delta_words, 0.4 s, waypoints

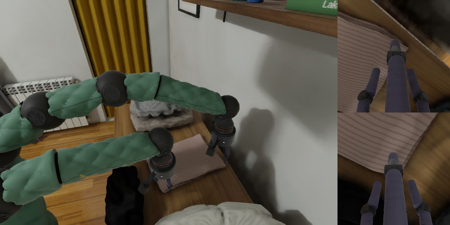R -30 585 376, 2 99 16, 99 0 -12, 56. L 193 566 482, 7 99 8, 98 -6 -19, 56. Camera 645, -2 59 81, 100 3 0

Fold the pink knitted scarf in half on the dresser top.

R left 1 down 3 away 1 tipnear 2 ccw 1 tipright 1 open 3 L left 7 down 10 near 1 ccw 2 tipleft 2 open 3
